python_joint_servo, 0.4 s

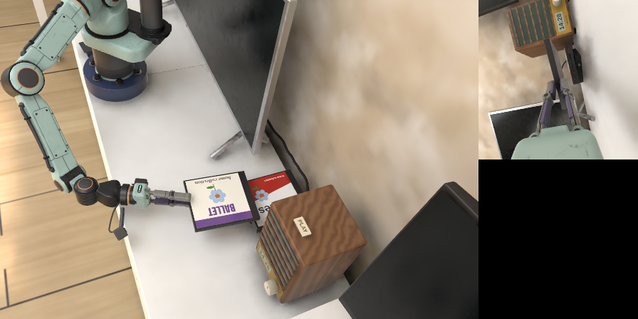R joints 5 98 42 75 -52 35 4, 304 365 74, -35 94 1, 1 1 -100, 9. Camera 722 574 850, -59 -15 -80, -39 92 12
arm.servo_j([0.083, 1.708, 0.731, 1.301, -0.906, 0.618, 0.073])
arm.gripper.move(0.009)

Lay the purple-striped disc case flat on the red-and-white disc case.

arm.servo_j([-0.142, 1.777, 0.796, 1.192, -0.851, 0.580, 0.063])
arm.gripper.move(0.000)
